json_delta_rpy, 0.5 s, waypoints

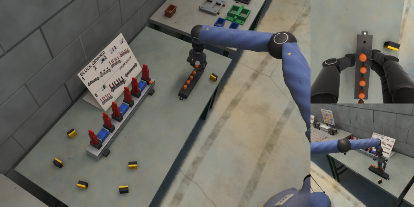R 953 -606 105, 7 -22 -97, -96 -26 -1, 10, tips 0 -18 175, 15 13 178, -15 16 177. Base. Camera 299 433 1379, 41 -41 -82, -70 -71 0

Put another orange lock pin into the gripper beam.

{"arm": {"position": {"x": -0.7, "y": 7.6, "z": 93.7}, "rotation": {"roll": 0.5, "pitch": -2.0, "yaw": -2.0}, "grip": 0.00, "thumb": {"thumb_x": 0.0, "thumb_y": 10.1, "thumb_z": -3.4}, "index": {"index_x": 0.0, "index_y": -8.5, "index_z": -3.2}, "middle": {"middle_x": 0.0, "middle_y": -8.0, "middle_z": -3.0}}, "base": {"forward": -0.1, "left": 0.0, "turn_left": 0.0}}
